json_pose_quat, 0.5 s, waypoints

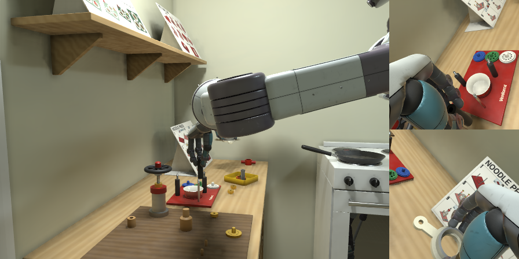R 762 -620 205, 0 0 -100, 84 54 0, 54, tips 21 19 153, 34 92 154, 9 95 155. L 700 -16 196, -1 0 -100, -83 56 1, 9, tips 21 -42 153, 34 -70 154, 9 -72 154. Base. Camera 282 1089 457, 37 -92 -12, -93 -37 -1
{"right": {"position": [0.762, -0.620, 0.205], "rotation": [0.001, 0.480, 0.877, 0.000], "gripper": 0.054, "thumb": [0.021, 0.019, 0.153], "index": [0.034, 0.092, 0.154], "middle": [0.009, 0.095, 0.155]}, "left": {"position": [0.700, -0.016, 0.196], "rotation": [0.004, 0.471, -0.882, -0.004], "gripper": 0.009, "thumb": [0.021, -0.042, 0.153], "index": [0.034, -0.070, 0.154], "middle": [0.009, -0.072, 0.154]}, "base": [0.000, 0.000, 0.000]}

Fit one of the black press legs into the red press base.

{"right": {"gripper": 0.039, "thumb": [0.022, 0.036, 0.151], "index": [0.033, 0.085, 0.153], "middle": [0.009, 0.085, 0.152]}, "left": {"position": [0.729, -0.078, 0.190], "rotation": [-0.001, 0.446, -0.895, -0.002], "gripper": 0.000, "thumb": [0.022, -0.055, 0.149], "index": [0.032, -0.064, 0.152], "middle": [0.008, -0.065, 0.151]}}
